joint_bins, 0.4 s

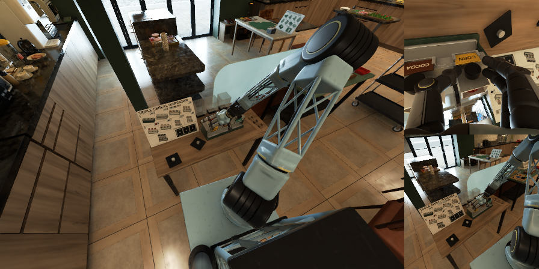R joints 55 42 37 126 25 9 -145, 626 -114 154, 35 34 -87, -11 94 32, 46, tips 0 -35 176, 30 31 178, 0 35 179, -30 112 167. Torso joints 555. Base. Camera 11 181 938, 57 -18 -80, -30 -96 0

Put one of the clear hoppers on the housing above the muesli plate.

131 123 130 131 128 130 129 74 128 128 128 128 128 128 128 128 128 128 134 123 128 128 128 128
